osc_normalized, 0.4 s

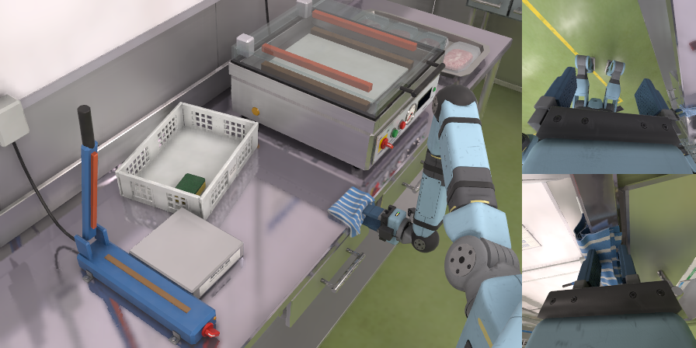R 113 -739 835, 71 -70 -8, -6 6 -100, 31. L 575 -14 1130, 0 0 -100, 0 -100 0, 94. Camera 609 420 2071, -11 -74 -66, -99 15 1

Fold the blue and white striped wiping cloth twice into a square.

[-0.014, 0.018, 0.061, 0.000, 0.000, 0.000, 0.41, 0.000, 0.000, 0.000, 0.000, 0.000, 0.000, -1.00]
